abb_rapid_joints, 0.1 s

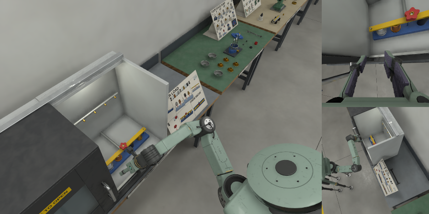R joints 27 109 -65 111 -89 84 91, 662 306 226, 43 34 -84, 7 -94 -34, 46. Torso joints 618. Base. Camera 193 490 1283, 48 -43 -76, -67 -74 0
MoveAbsJ [26.6,109.0,-65.3,111.3,-88.9,84.4,91.1], vmax, fine, tool0;
g_MoveTo 45.9;
Set_torso [617.8];
Set_base [0.0,0.0,0.0];

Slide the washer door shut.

MoveAbsJ [25.0,109.8,-63.7,120.4,-96.1,81.5,86.9], vmax, fine, tool0;
Set_base [0.0,0.1,0.0];
